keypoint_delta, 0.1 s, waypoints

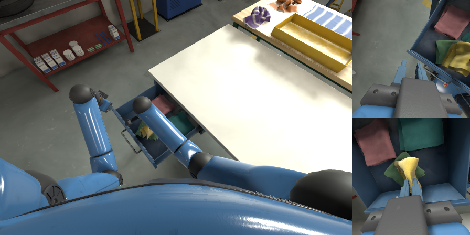R -128 751 365, 2 99 13, 60 9 -80, 10. L -336 653 416, -6 92 39, 86 25 -45, 28. Base. Head 0 62. Camera 1544, 0 88 47, 100 0 0

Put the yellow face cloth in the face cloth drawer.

R515509483497500499494500508 L500500500 B500500500
